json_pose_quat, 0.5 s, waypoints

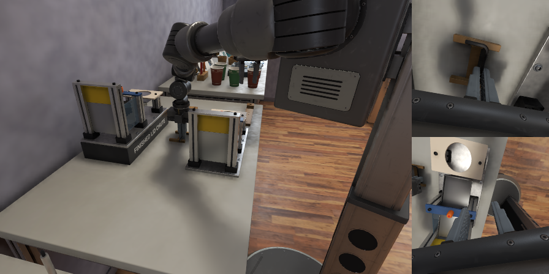R 361 -140 1067, 0 0 -100, -67 -74 0, 41. L 580 -4 819, 0 0 -100, -92 -40 0, 5. Base. Camera -52 664 1301, 53 -70 -47, -79 -61 1
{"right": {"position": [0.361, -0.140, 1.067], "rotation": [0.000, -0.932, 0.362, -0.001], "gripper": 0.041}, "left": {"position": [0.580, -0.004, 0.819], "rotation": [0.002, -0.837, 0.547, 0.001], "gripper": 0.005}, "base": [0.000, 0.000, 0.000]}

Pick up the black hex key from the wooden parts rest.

{"right": {"position": [0.459, -0.063, 1.089], "rotation": [0.171, -0.956, 0.235, -0.041], "gripper": 0.020}, "left": {"position": [0.541, 0.019, 0.928], "rotation": [-0.190, -0.904, 0.375, 0.076], "gripper": 0.000}}
